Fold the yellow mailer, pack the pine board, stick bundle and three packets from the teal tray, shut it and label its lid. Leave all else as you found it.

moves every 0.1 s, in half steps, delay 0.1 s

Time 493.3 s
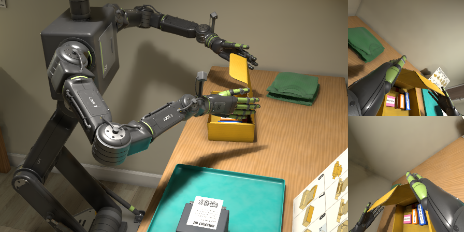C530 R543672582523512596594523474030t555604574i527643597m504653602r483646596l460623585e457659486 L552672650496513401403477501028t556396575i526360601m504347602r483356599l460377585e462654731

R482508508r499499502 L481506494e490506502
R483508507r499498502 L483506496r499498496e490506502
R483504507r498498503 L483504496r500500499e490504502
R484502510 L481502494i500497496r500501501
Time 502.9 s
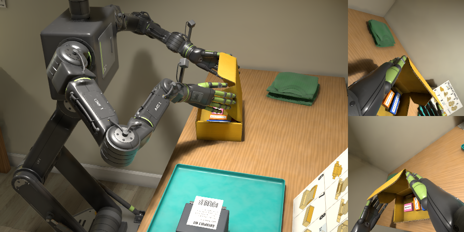C530 R526676599523522595592527472029t555604574i528644597m505652603r483644598l460623585e461666492 L537674632530509405410469469030t555396575i527357597m506346601r484355597l460377585e456662730

R477522512500494484500 L474516491493506486500m498506506r499505505e464548490
R477522512500494484500i499494506m499498502 L474518491492506485500i498502502r498505505e459552486
R478522510500492484500m499498502 L474518491492506485500i499503503m497507507r498505506e456552481
R478522510499492486500i498494506 L474518491493506486500r498505506e451550477
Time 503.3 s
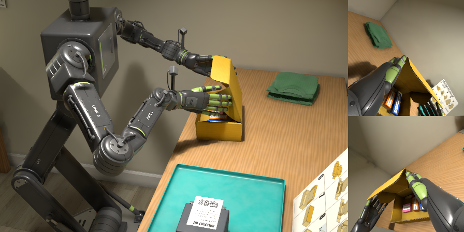C530 R522680600525521595594516471029t555604574i528644596m504653603r483644598l460623585e455674493 L533677632530504405407478470030t555396575i526357596m506346601r483355596l460377585e447673728

R481522510500492487500m499498502 L475518492495506488500i499503503m497507508e453548475
R484522510500492487500i498494507 L478518492494506489500r498505505
R485520508501494490500i498493508m499499502e474530509 L481516491495506490500m497507508r498505505
R488518508501494493500m500499501e475528510 L484514491495506493500
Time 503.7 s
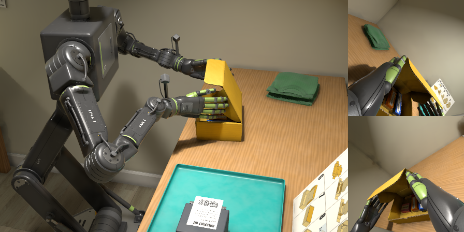C530 R519685600527520594596506471030t555604574i527644596m504653603r483644598l460623585e448681495 L530681633531500405405488470030t555396575i526357597m505346602r483356598l460377585e437682722

R491514508500494494500e482520508 L487510491494506495500i499502503m496507507
R492512506500494494500m500495505 L489510491495506496500
R495508506m500501499 Li499502503r498504504
Rm501502496 L495504490i500501501
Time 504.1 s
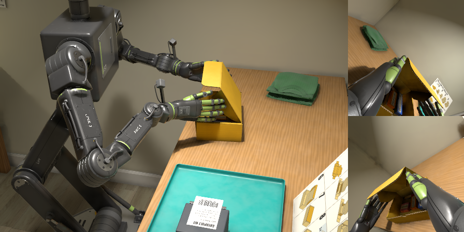C530 R517687601527519594596502472025t555604574i525639602m503649608r483644598l460623585e444685497 L528682633530498405405492471027t555396575i526359599m503349605r482358600l460377585e433686719

Ri500497503m501504495 L497500495497504500500i501498498
Ri501498502m501502496 Lm498502502
Rm501503495 Li501498498r499501501
Ri501499501m500503494 L498500496m499501501
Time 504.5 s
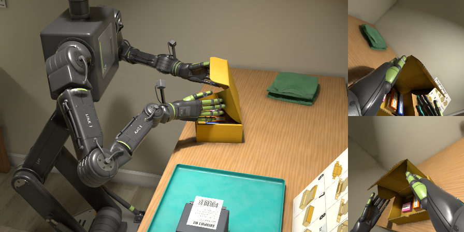C530 R517688601526519595596502473025t555604574i526638603m504650606r483644598l460623585e445685497 L528682632529497404405492471028t555396575i527357598m503350605r482358600l460377585e433686719

R498498499i501500500m500503493 Lm499501500r500500501
R499498489i501501499m500502497 L499500504m499500500r500500501
R499498480i501502498m500501499 L500500513497502503500r500499500
R499498473502500501500i500502497m500498503 L500498518m500501501
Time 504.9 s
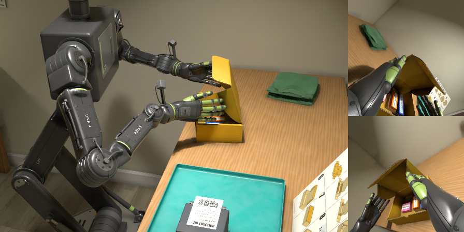C530 R517687599526519595596502474028t555604574i527640601m505654601r483644598l460623585e444684495 L528683634528496404404491472028t555396575i527357597m502349605r482356599l460377585e432685720

R501498469502502501500i500503497m500499501 L500496521500500503500m502498498r499500500
R502496467502502501500i500503496 L502496523m502497497
R503496469503502503500i500503497 L503496524r500499498
R502496476502504504500i500502497m500501500 L506496524500498503500r500500499
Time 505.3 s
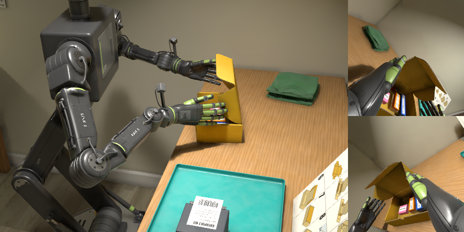C530 R518687592527518595596504472029t555604574i527643597m505653602r483644598l460623585e440681491 L528682639528497404405490472030t555396575i527357597m504347602r482356599l460377585e431682723

R504494483503506505500i500501500e490500496 L509494521r501500499
R508492491506508508500i500499501e495508506 L511492512500498506500r501501500
R511490499508510509500e506512511 L513492506501496508500r500497496
R518486500509514511500e515510513 L517490502501494511500e521486510
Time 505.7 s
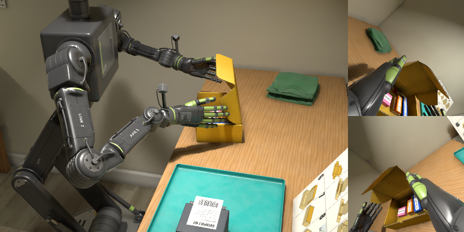C530 R520686590532516594594511467030t555604574i527643597m505654602r483644598l460623585e439682492 L531681642531499405406485470030t555396575i527357597m504347602r483360603l460377585e433677726

R524482500511516512500e521510515 L518488500501494514500e526484509
R530478499511514512500e521514521 L520484499501494514500e534478513
R534478500510514513500e522520527 L524482497501494514500e538480511
R535478499508514512500 L525480498501494514500e537484506
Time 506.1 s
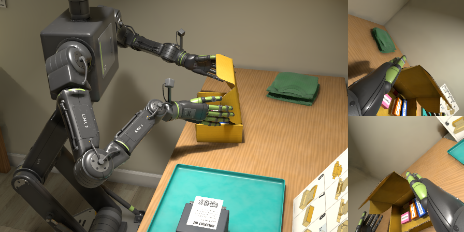C530 R528681590542512590587524457030t555604574i527643597m505654602r483644598l460623585e444685496 L537678642536503407410474465030t555396575i527357597m504347602r483359602l460377585e440674728

R535478499508512509500 L525480498501494514500e537482506
R533476499508510509500 L524482497501494511500e537482506
R530476499508510509500 L522480496501496508500e534484503
R528478501505510507500 L520482496501496508500
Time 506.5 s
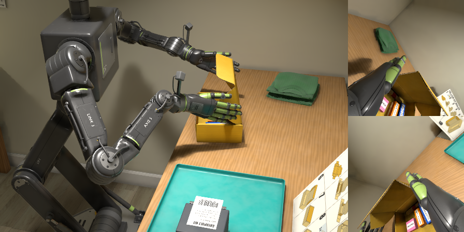C530 R535677590548510587582532452030t555604574i527643597m505654602r483644598l460623585e451685500 L542675642538506408414467462030t555396575i527357597m504347602r482359602l460377585e448670729

R526480501503508505500 L518484497502496507500
R523482501506506505500 L515486497502498507500
R521482500505506504500 L512486495500498506500
R511488499503504503500 L507490495500498503500
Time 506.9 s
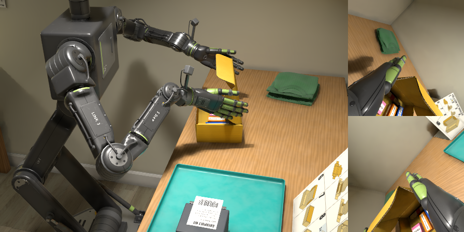C530 R541673590552509585578537449030t555604574i527643597m505654602r483644598l460623585e456685504 L546672641540509409416463460030t555396575i527357597m504347602r483359602l460377585e454668729

hold
hold
R498498509 L496498483
R500498518 L495500469
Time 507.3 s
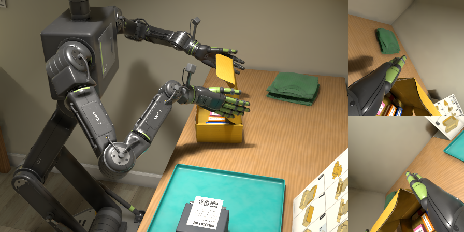C530 R542672591552509585577538449030t555604574i527643597m505654602r483644598l460623585e457685505 L547672640540509409417463459030t555396575i527357597m504347602r482359602l460377585e455669727

R499500520 L491500468
R497500516 L488498474
R493498515 L486500477
R493498515 L486500477
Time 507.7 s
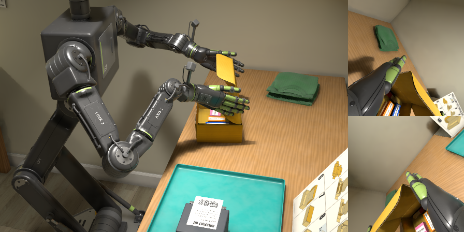C530 R542673595552509585577538449030t555604574i527643597m505654602r483644598l460623585e459687509 L545673634540509409417463459030t555396575i527357597m504347602r482359602l460377585e456675724

R493498518e500518524 L490500475e509514487
R496498517e499522528 L492498475l500500501
R496498517500500500500 L494496474
R497500516 L494498474
